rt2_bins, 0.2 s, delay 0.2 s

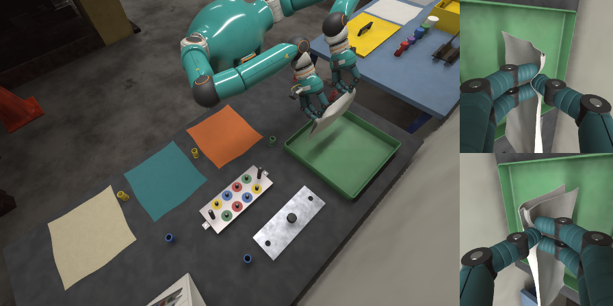R 609 -87 204, 61 1 -79, -79 -1 -62, 0, tips 0 -4 142, 12 6 144, -12 7 145. L 605 101 200, 61 1 -79, 79 2 61, 0, tips 0 4 142, 12 -7 145, -12 -6 145. Base. Camera 802 -612 777, -42 30 -86, 64 76 -5

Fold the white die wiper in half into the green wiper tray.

0 154 128 125 130 120 128 255 128 128 128 128 128 128 128 128 128 152 128 125 129 122 129 255 128 128 128 128 128 128 128 128 128 128 128 128
